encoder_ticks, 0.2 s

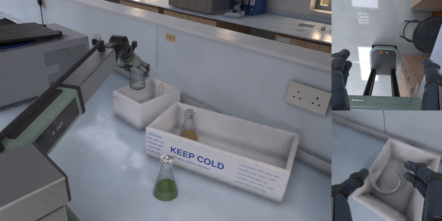R joints 60 99 228 0 -53 91, 452 -879 223, 35 -62 -70, -87 -49 0, 64, tips 0 -42 145, 12 39 146, -12 39 146. L joints -21 116 180 0 -115 111, 557 -25 304, 1 0 -100, 0 -100 0, 126, tips 0 75 145, 12 -74 147, -12 -74 147. Torso joints 670. Camera -532 -91 718, 62 -62 -48, -69 -72 2
2735,3177,228,2046,1440,3078,64,0,-42,145,12,39,146,-12,39,146,1810,3362,180,2047,738,3309,126,0,75,145,12,-74,147,-12,-74,147,670

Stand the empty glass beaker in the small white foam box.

2746,3116,223,2042,1503,3076,49,0,-24,142,12,25,145,-12,24,144,1810,3362,180,2047,738,3309,126,0,75,145,12,-74,147,-12,-74,147,670
